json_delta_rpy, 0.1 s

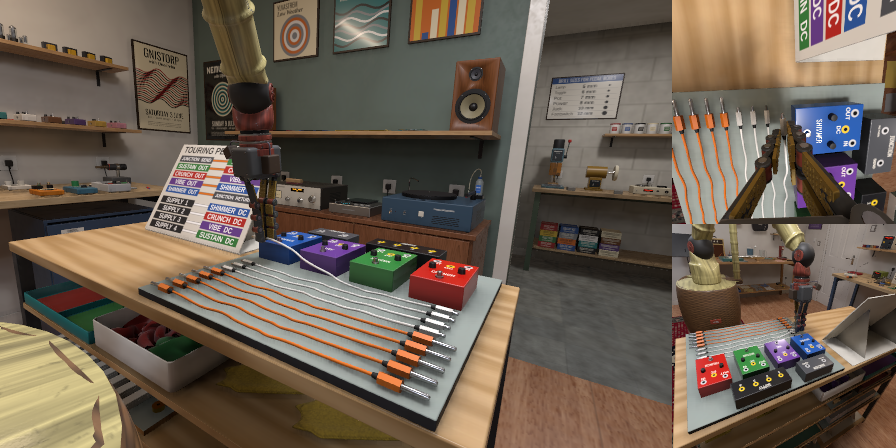R 614 318 85, 11 0 -99, 99 4 11, 9. Camera 120 -207 253, 81 55 -20, 57 -82 4

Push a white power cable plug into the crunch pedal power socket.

{"arm": {"position": {"x": 1.7, "y": -23.8, "z": 8.5}, "rotation": {"roll": -1.0, "pitch": -2.8, "yaw": 3.4}, "grip": 0.00}}
